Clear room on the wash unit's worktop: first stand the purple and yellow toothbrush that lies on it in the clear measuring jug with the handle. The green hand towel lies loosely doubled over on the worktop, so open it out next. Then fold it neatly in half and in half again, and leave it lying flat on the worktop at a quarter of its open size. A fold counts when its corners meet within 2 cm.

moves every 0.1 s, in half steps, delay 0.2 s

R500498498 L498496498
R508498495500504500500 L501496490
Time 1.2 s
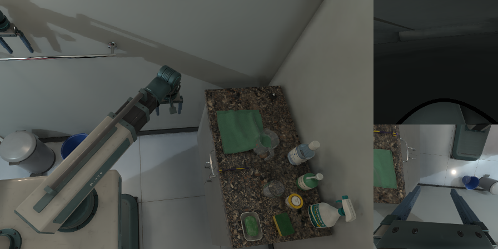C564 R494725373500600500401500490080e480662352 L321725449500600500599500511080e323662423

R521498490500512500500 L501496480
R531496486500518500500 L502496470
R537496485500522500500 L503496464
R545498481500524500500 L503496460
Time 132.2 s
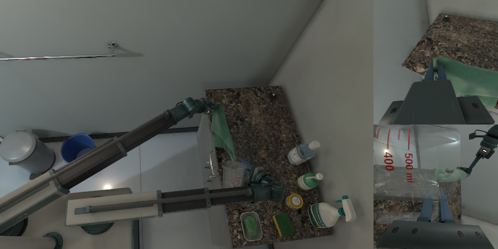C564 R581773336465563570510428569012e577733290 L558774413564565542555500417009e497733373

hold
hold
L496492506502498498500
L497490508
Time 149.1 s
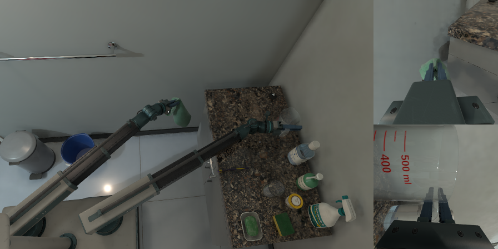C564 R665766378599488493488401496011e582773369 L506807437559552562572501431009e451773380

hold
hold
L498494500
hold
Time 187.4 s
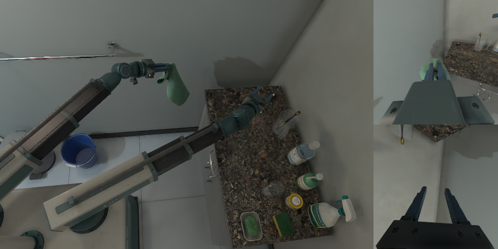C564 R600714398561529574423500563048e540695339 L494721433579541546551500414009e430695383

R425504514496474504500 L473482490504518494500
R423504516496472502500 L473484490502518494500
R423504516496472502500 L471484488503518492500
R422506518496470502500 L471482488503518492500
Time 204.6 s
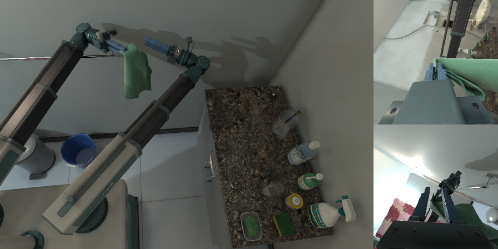C564 R469680431407475527485593534031e512695394 L451682417578479441502595468009e394695429

R490494493500498500503
R485494489500498500497
R479494486
R477494486500498500495
R473494486500496500505
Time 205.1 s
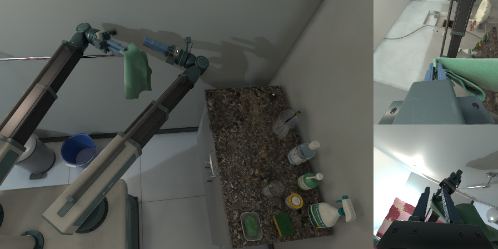C564 R467680430407475526484593534031e511695394 L451682417578479441502595468009e394695429

R473494484
R473494482500498500500
R473494482
R473494484502498500500
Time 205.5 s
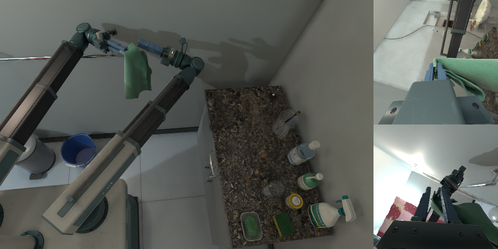C564 R461680428406474524483593534026e506695392 L451682417578479441502595468009e394695429

R475494486502496500496
R479494488
R481494489500498500500
R489494491500498500506
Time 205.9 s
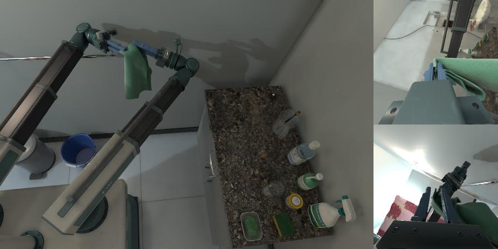C564 R456679425406474522482592534026e501695390 L451682417578479441502595468009e394695429

R494496494
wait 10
R496496496500500498496
R496496494500500498490
hold
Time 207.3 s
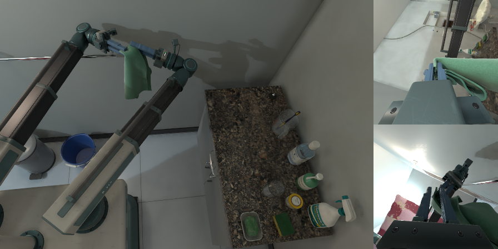C564 R455679424406474521482592534022e500695389 L451682417578479441502595468009e394695429

R496496496500500500493
R496496496
R498496496500500498495
R498496496
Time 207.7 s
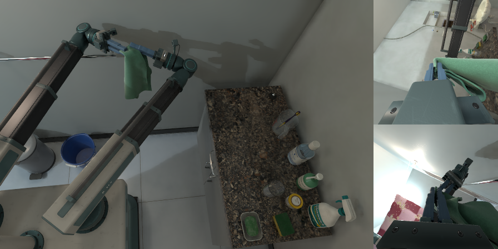C564 R454679423406474521482592534006e499695389 L451682417578479441502595468009e394695429

R498496496
hold
hold
R498494496
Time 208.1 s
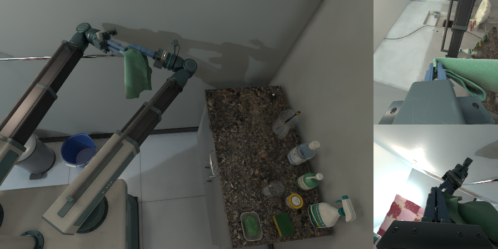C564 R454680423406474521483592534003e499695388 L451682417578478441502595468009e394695429

hold
hold
hold
hold
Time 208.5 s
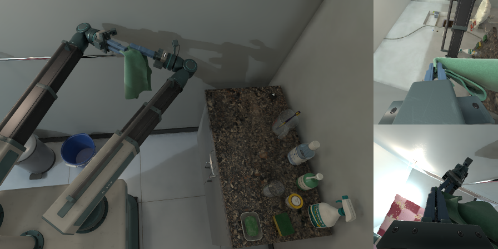C564 R454680423406474521483592534003e499695388 L451682417578478441502595468009e394695429

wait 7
L498494498500500500507
L496494498500500500515
L496494496500500500505
hold
hold
hold
L498496498
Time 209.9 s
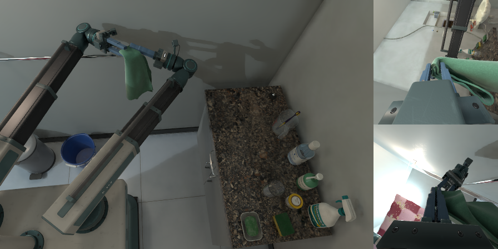C564 R454679423406474521482592534003e499695388 L451682416578479441502595468024e394695429

L498496498502500500508
hold
hold
hold
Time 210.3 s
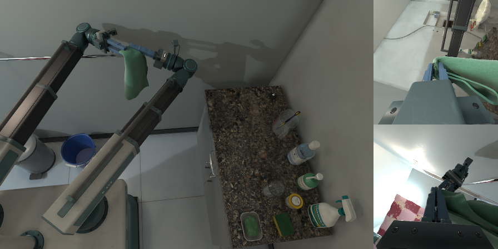C564 R454679423406474521482592534003e499695388 L451682417578479441502595468014e394695429

L496494496500500500507
hold
L498496498500500500507
L498496498
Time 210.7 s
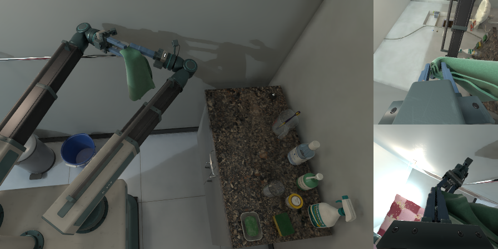C564 R454679423406474521482592534003e499695388 L451682416578478441502595468030e394695429

L498496498500500500503
hold
hold
hold
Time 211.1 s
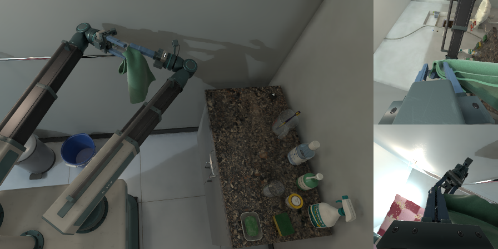C564 R454679423406474521482592534003e499695388 L451682417578478441502595468040e394695429

L496496496500500500503
R500494498
R502494496500502500500 L494496498500498502500
R506492496502504500500 L494496500
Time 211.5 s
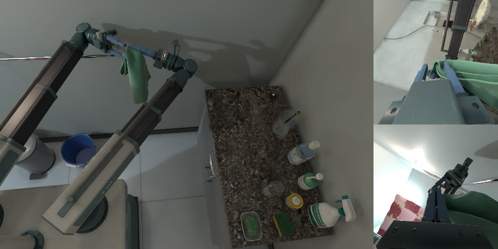C564 R454679423406474521482592534003e499695388 L451682417578478441502595468043e394695429

R510490497504504500500 L494498500500500502500
R514490497506504500500 L492498501500500502500
R516488497506506500500 L492498501500500504505
R520486495506508500500 L492498501500498504500
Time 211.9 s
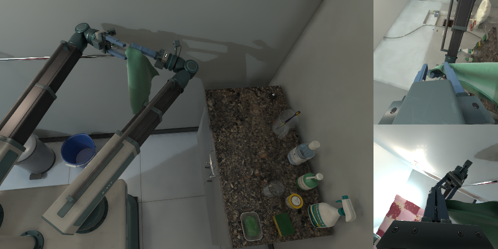C564 R456679423406473523482592536003e501695387 L450682417579479442501595468043e393695429

R524486496508508503500 L492500501498498504500
R528486498510510503500 L492502499
R528486500510510503500 L494502502498500504500
R528484498510510503500 L496502502498498504500
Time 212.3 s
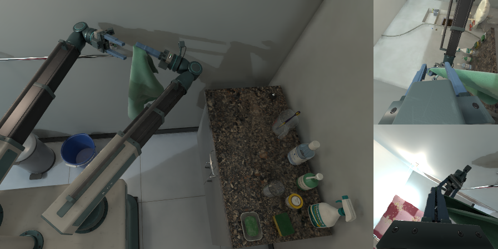C564 R461677423408471526484590541003e504694385 L449683418580481443499594467048e391694429

R528482496512512503500 L496500502498498504500
R528482496512512503500 L496502502498498506500
R526484498512512503500 L498504502497498508503
R524484498512512501500 L498508502495498510500
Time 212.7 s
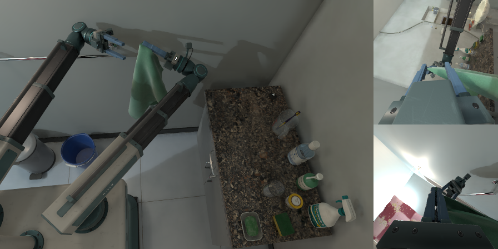C564 R468675423411467532486586549003e508695383 L448684419581482444496594465048e390695429

R522484498512514501500 L498510502495498512500
R518484497512514501500 L498512502493496514500
R516484497512514501500 L498516504493494516503
R514484497512514501500 L496518504491494517494
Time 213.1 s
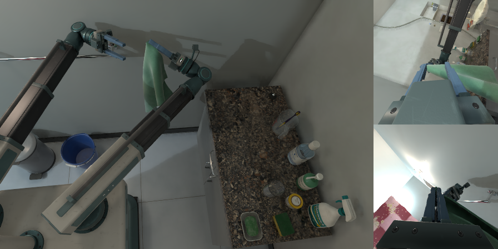C564 R474672423415463537490581557003e512695380 L448687420583486446490592462048e389695429

R512484497514514501500 L496520504491494519500
R512484497514514499500 L498522504489494519500
R514484497514516499500 L498524504486492521504
R514484497514518499500 L498526504486490523500
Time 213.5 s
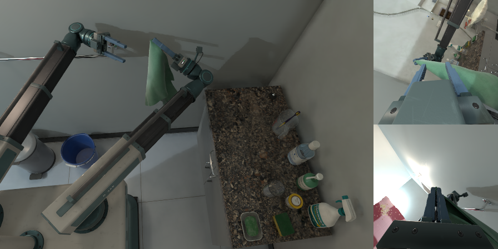C564 R478670423419459542496575565003e512695377 L448691421587493450481587455051e387695428

R512484495514518497500 L498528504486490523500
R512484497514518497500 L498528504484490525500
R510484497514520497500 L498530504482488525500
R510484497516520497500 L498530502482486525500
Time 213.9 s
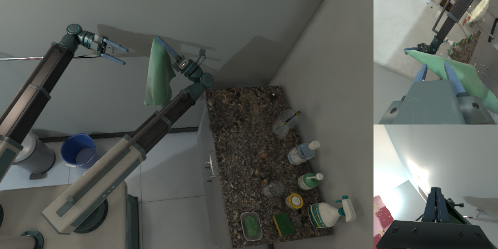C564 R482667423424456548506568573003e512695374 L448698423590503456470577444045e385695426

R508484497516520495500 L496530502482486525500
R508486497514520495500 L496532504482484525500
R510486497514520495500 L498532506480484525500
R508486497514520495500 L498532506480484525500
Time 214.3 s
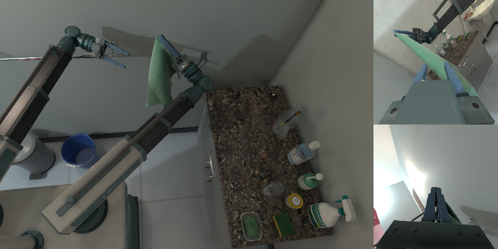C564 R485665423430452553519559579003e511695370 L448705424592515464463562431045e383695422

R508486497514520495500 L498532506480482525500
R508486495514520495500 L498532504480480523500
R506486494512520495500 L498530504480480523500
R504486496512520495500 L496530506480480521500
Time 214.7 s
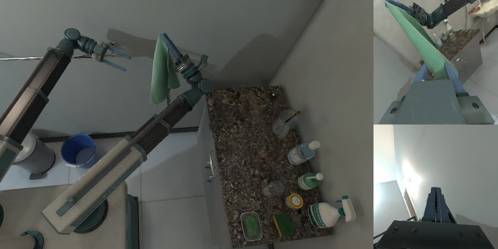C564 R487663423437448558533550580003e509695367 L448713426592527473463543417045e383695418

R504486496512518495500 L496528506480482521500
R504486496512518495500 L496528504481482519500
R504488496511518493500 L496524504483480519500
R502488496511518493500 L496524502483480517500
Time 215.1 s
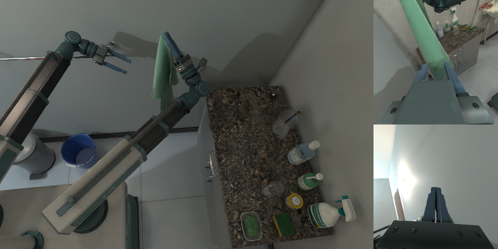C564 R489661422444445562547540579003e507695365 L447720428590539481470523407045e384695415

R502488496510516495500 L498522502483482517500
R502490496508514495500 L498520504485482515500
R502490498508514495500 L498516504487484511500
L498508500493492508500
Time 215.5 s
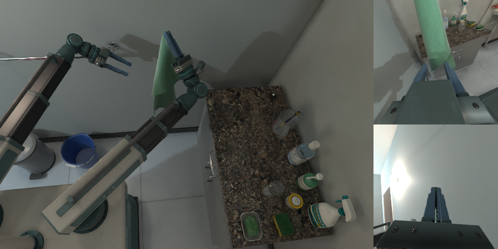C564 R490659422449442564558532575003e505695363 L447726429587548488483507402045e385695412

hold
R496496496 L498496498500500500500
hold
hold
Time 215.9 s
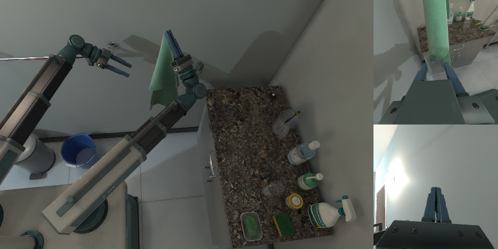C564 R491658422452441565564528572003e504695363 L447728430584553491490500401045e387695411

hold
hold
hold
hold
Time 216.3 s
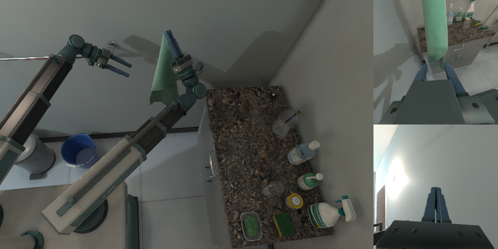C564 R491659422452441565563528572003e504695362 L447728430585553491490500401045e386695411

hold
hold
hold
hold
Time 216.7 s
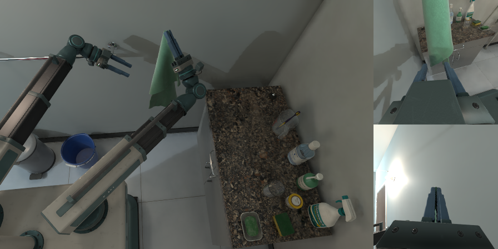C564 R491659422452441565563528572003e504695362 L447728430585553491490500401045e386695411

hold
hold
hold
hold
